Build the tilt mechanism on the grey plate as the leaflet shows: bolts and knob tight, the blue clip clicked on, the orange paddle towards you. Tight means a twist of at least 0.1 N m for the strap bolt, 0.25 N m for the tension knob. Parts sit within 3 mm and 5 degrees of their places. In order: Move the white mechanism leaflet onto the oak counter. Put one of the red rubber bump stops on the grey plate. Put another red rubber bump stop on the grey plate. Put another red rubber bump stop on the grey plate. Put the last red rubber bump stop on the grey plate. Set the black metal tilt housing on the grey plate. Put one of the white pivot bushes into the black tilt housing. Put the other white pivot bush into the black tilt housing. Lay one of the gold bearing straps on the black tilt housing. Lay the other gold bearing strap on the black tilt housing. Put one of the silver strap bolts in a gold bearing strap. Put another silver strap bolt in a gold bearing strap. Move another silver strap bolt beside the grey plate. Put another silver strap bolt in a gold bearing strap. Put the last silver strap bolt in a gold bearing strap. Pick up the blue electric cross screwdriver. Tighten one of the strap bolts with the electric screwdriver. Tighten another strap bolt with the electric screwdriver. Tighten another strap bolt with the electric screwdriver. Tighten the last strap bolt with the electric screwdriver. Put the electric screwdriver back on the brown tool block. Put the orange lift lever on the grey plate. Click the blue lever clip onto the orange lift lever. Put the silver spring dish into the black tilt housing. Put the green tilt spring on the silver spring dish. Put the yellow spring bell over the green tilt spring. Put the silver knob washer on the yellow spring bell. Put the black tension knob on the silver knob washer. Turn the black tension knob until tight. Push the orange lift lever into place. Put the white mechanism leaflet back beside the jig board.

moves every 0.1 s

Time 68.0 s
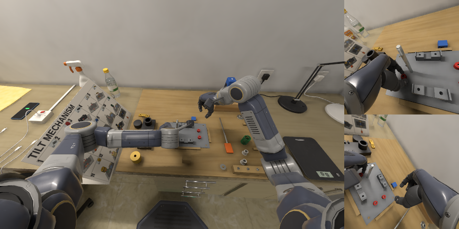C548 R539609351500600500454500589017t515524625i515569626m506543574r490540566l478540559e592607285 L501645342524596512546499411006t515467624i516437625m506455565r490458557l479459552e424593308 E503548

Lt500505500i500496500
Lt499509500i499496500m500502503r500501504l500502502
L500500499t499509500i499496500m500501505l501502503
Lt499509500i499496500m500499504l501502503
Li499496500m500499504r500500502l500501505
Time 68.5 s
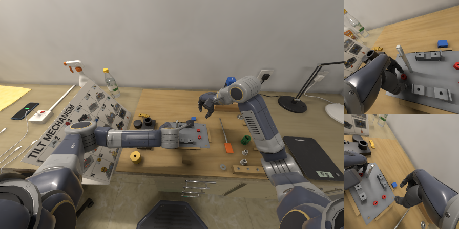C548 R539609351500600500454500589017t515524625i515569626m506543574r490540566l478540559e592607285 L501645342524596512546499411019t515477624i515431625m506456570r490459561l479461555e424593308 E503548

Lm500500502r500500502
Lt500501500i500499500m500501504r500501505
L500499499t501493499i501505499m500501502r500501503
L500495498t501492499i501507499m500500498r500500498l501499498
L500489494m500500497r500500497
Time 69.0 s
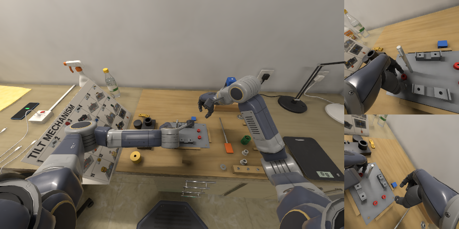C548 R539609351500600500454500589017t515524625i515569626m506543574r490540566l478540559e592607285 L501644341524596512546499411011t516472623i516435624m507456571r490459563l479461558e424593307 E503548

L499483484501499500500t500495499i500504499m500500497r500500497l501500497e501496503
L499479472501497499500t499504501i499495501m500501503r500500502l500500502e503497503
L500478463501496499500l500500502e507502502
L500480459501496499500m500500502l500500502e511505502
L500485466501497499500m500499502r499500502l500500501
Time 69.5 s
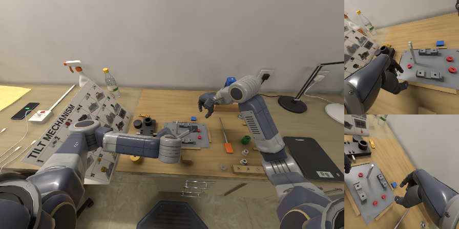C548 R539609351500600500454500589017t515524625i515569626m506543574r490540566l478540559e592607285 L501633325525596515551500414016t515475624i515431625m507457573r491459565l479461559e427593309 E503548

L500490477500498499500l500500501
L500494488
hold
hold
L499500499
B500499499
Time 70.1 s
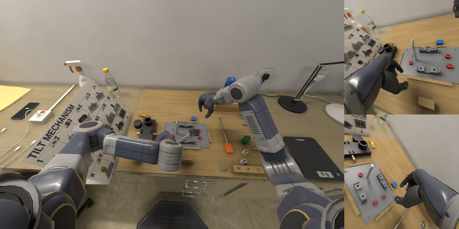C548 R539609351500600500454500589017t515524625i515569626m506543574r490540566l478540559e592607285 L501631320525596515552500415017t515476624i515431625m507457574r490459566l479461560e429594309 E503548

B501495491
B502488477
B504480462
B505473448
B505467438
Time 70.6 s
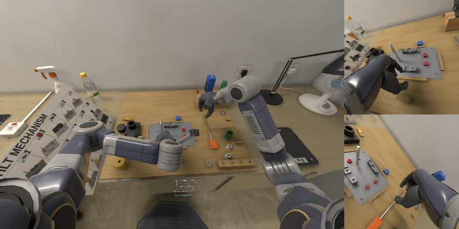C548 R540609351500600500454500589017t515524625i515569626m506543574r490540566l478540559e589607286 L502631320525596515552499415017t515476624i515431625m507456574r490459566l479461560e426594306 E503548

B505464433
B505464432
R499499497500500500500 B505466434
R498499498 B504470441
B504475453
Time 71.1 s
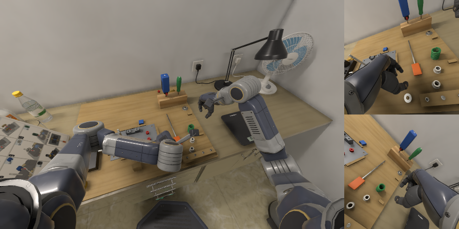C548 R539609351500600500454500589017t515524625i515569626m506543574r490540566l478540559e588607286 L501631320525596515552500415017t515476624i515431625m507457574r490459566l479461560e425594307 E503548

B503482467
B501491482
B501496490
B505494484
B510486469
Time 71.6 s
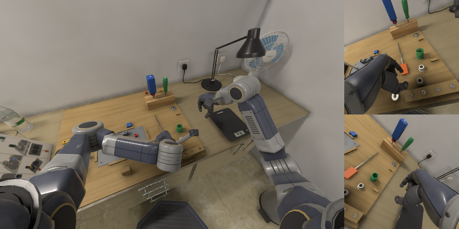C548 R539608351501600500454500589017t515524625i515569626m506543574r490540566l478540559e592607286 L502631321526595515552500415017t515476624i515431625m507457574r490459566l479461560e429594308 E503548

B514479453
B517473441
R505500499 B519470434
B520469431
B519470433
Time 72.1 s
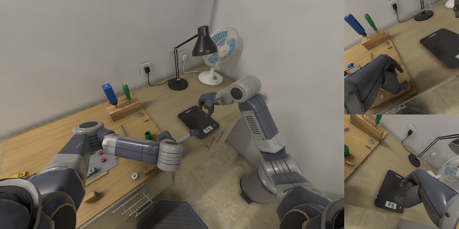C548 R539609351500600500454500589017t515524625i515569626m506543574r490540566l478540559e588607286 L501631320525596515552500415017t515476624i515431625m507457574r490459566l479461560e425594305 E503548

B518472438
B515476448
B511482460
B507490476
L497499498
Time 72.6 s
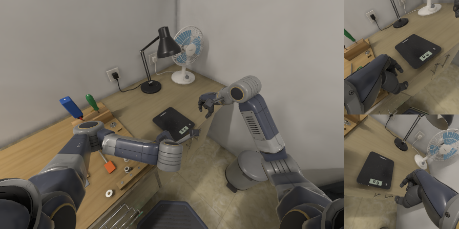C548 R538609350499600500454500589017t515524625i515569626m506543574r490540566l478540559e590607284 L500631320525596515552500415017t515476624i515431625m507457574r490459566l479461560e427594308 E503548

hold
hold
hold
hold
hold
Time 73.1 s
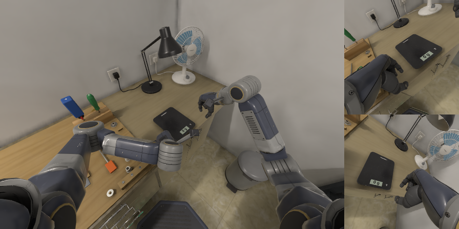C548 R539609351500600500454500589017t515524625i515569626m506543574r490540566l478540559e591607285 L501631320525596515552500415017t515476624i515431625m507457574r490459566l479461560e429594309 E503548

hold
hold
E504500
E524501
E555503
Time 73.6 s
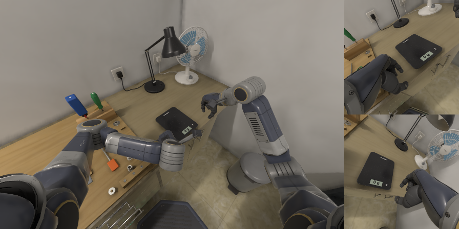C548 R545609349500600500459500591017t515524625i515569626m506543574r490540566l478540559e594607280 L506631320526596514548500412017t515476624i515431625m507457574r490459566l479461560e433594312 E506548

E587504
E608505
E611505
E594505
E561503
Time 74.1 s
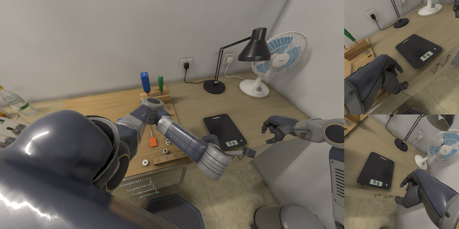C550 R599608311500600500510500599017t515524625i515569626m506543574r490540566l478540559e606607227 L550631306529596499497500400017t515476624i515431625m507457574r490459566l479461560e484594336 E536550

hold
hold
hold
hold
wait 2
L498492502t500503500i500497500
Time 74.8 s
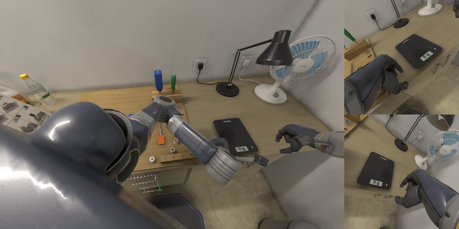C550 R604608304500600500517500599017t515524625i515569626m506543574r490540566l478540559e606607220 L555631303529596497490500401017t515476624i515431625m507457574r490459566l479461560e491594337 E540550

L495483506500499499500e497492505
L488478517500497499500e488476516
L481477529500497499500e474458525
L475479538500497498500e457452525
L471482543500496498500e443462518
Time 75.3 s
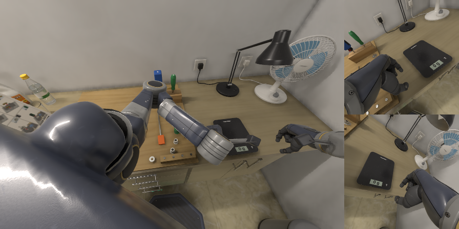C550 R604608304500600500517500599017t515524625i515569626m506543574r490540566l478540559e606607220 L548620315531595498494500400021t515478624i515428625m507456574r490459566l479461560e480578346 E540550

L469484544500496499500e436476508
L470484544500497499500e433484499
L471483544500497498500e435487491
L471483544501497498500e438493485
L471484545501497499500e445500480
